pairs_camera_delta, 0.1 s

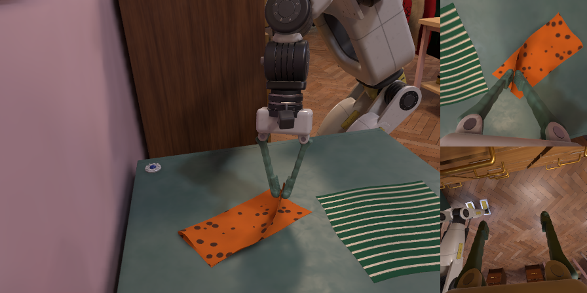R 241 -453 1854, 11 88 45, -13 -44 89, 124. L 121 87 705, 0 97 23, -95 -7 31, 2. Camera 1337, -8 -89 -45

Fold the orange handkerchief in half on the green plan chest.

R: position x=+0 y=+0 z=+0 | L: position x=+0 y=+0 z=+0 rotation rx=+0.0 ry=+0.0 rz=-0.3 grip=-2
